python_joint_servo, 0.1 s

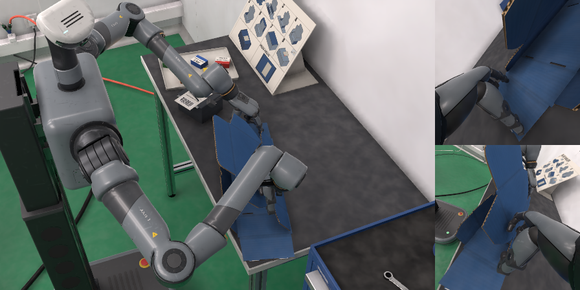R joints 17 66 -12 115 94 -85 -38, 476 -280 101, -12 -11 -99, 25 96 -14, 29, tips 17 15 108, 27 78 109, 6 44 75, -13 40 67. L joints 60 64 -84 112 42 -36 50, 572 105 15, 2 -2 -100, -83 56 -2, 69, tips 17 13 122, 29 -101 125, 6 -44 75, -13 -40 67. Torso joints 664. Base. Camera 49 -1138 1271, 23 67 -70, 94 -34 -2
right.servo_j([0.305, 1.149, -0.207, 2.006, 1.637, -1.486, -0.658])
right.gripper.move(0.029)
right.move_thumb(0.017, 0.015, 0.108)
right.move_index(0.027, 0.078, 0.109)
right.move_middle(0.006, 0.044, 0.075)
right.move_ring(-0.013, 0.040, 0.067)
left.servo_j([1.040, 1.116, -1.471, 1.952, 0.724, -0.634, 0.865])
left.gripper.move(0.069)
left.move_thumb(0.017, 0.013, 0.122)
left.move_index(0.029, -0.101, 0.125)
left.move_middle(0.006, -0.044, 0.075)
left.move_ring(-0.013, -0.040, 0.067)
torso.move(0.664)
base.move(0.000, 0.000, 0.000)

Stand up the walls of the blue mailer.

right.servo_j([0.302, 1.139, -0.221, 2.006, 1.618, -1.470, -0.662])
right.gripper.move(0.030)
right.move_thumb(0.018, 0.015, 0.108)
left.servo_j([1.019, 1.102, -1.476, 1.933, 0.701, -0.626, 0.876])
left.gripper.move(0.054)
left.move_thumb(0.021, -0.001, 0.126)
left.move_index(0.028, -0.090, 0.127)
